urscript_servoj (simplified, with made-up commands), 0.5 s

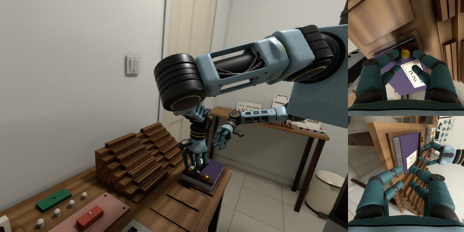R joints 33 24 -59 72 107 -63 -93, 407 32 90, -25 85 -47, -13 45 88, 12, tips 18 -14 131, 19 14 131, -19 14 131, -19 -14 131. L joints 53 67 -93 120 -123 66 60, 334 253 65, 0 0 -100, 100 0 0, 26, tips 18 21 131, 19 -21 131, -19 -21 131, -19 21 131. Torso joints 813. Base. Camera -101 684 454, 78 -56 -28, -56 -83 8
right: servoj([0.5765, 0.4158, -1.0285, 1.2485, 1.8703, -1.0976, -1.6177])
right: rq_move(227)
right: set_thumb([0.018, -0.014, 0.131])
right: set_index([0.019, 0.014, 0.131])
right: set_middle([-0.019, 0.014, 0.131])
right: set_ring([-0.019, -0.014, 0.131])
left: servoj([0.9321, 1.1719, -1.6251, 2.0936, -2.1419, 1.1589, 1.0486])
left: rq_move(196)
left: set_thumb([0.018, 0.021, 0.131])
left: set_index([0.019, -0.021, 0.131])
left: set_middle([-0.019, -0.021, 0.131])
left: set_ring([-0.019, 0.021, 0.131])
set_torso([0.813])
set_base([0.000, 0.000, 0.0000])

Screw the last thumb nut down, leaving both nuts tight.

right: servoj([0.5763, 0.4173, -1.0285, 1.2519, 1.8702, -1.0973, -1.6158])
left: servoj([0.8561, 1.1683, -1.5094, 2.0356, -2.1146, 1.1751, 2.1644])
left: rq_move(253)
left: set_thumb([0.018, 0.010, 0.129])
left: set_index([0.019, -0.008, 0.128])
left: set_middle([-0.019, -0.007, 0.128])
left: set_ring([-0.019, 0.008, 0.128])
set_base([0.000, 0.000, -0.0002])
